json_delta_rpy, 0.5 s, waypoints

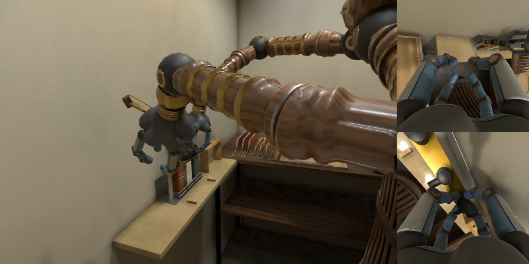R 712 -70 153, 23 0 -97, 30 -95 7, 25, tips 0 -23 177, 22 -5 177, 5 22 177, -23 5 177. L 582 376 297, 46 -41 -79, 59 -52 61, 43, tips 0 31 179, 31 0 179, 0 -31 179, -31 0 179. Base. Camera 201 961 552, 40 -88 -27, -91 -41 -4

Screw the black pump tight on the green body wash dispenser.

{"right": {"position": {"x": 0.6, "y": 0.5, "z": 0.6}, "rotation": {"roll": 3.9, "pitch": 0.2, "yaw": -17.0}, "grip": 0.05, "thumb": {"thumb_x": 0.0, "thumb_y": 9.7, "thumb_z": -4.6}, "index": {"index_x": -14.2, "index_y": 10.1, "index_z": -7.6}, "middle": {"middle_x": -11.3, "middle_y": -14.9, "middle_z": -7.8}, "ring": {"ring_x": 15.1, "ring_y": -14.7, "ring_z": -8.2}}, "left": {"position": {"x": 0.0, "y": 0.1, "z": -0.2}, "thumb": {"thumb_x": 0.0, "thumb_y": 0.1, "thumb_z": 0.0}, "index": {"index_x": 0.3, "index_y": 0.1, "index_z": 0.1}, "middle": {"middle_x": 0.1, "middle_y": -0.3, "middle_z": 0.1}, "ring": {"ring_x": 0.3, "ring_y": -0.3, "ring_z": 0.0}}, "base": {"forward": 0.0, "left": 0.1, "turn_left": 0.0}}
